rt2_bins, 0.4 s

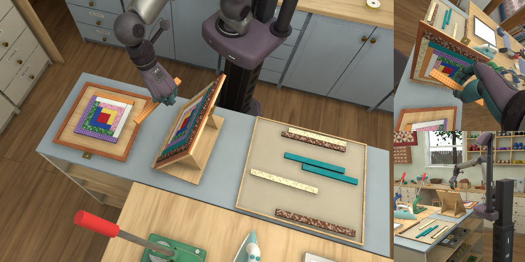R 532 109 1164, 5 -22 -97, -8 97 -22, 17, tips 15 31 125, 24 63 125, 6 63 126, -11 43 56, -22 42 51. Base. Camera 819 525 1894, -33 -31 -89, -70 72 1

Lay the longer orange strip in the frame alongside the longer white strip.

0 148 73 54 122 126 166 248 128 128 128 128 128 128 128 128 128 128 128 128 128 128 128 128 128 128
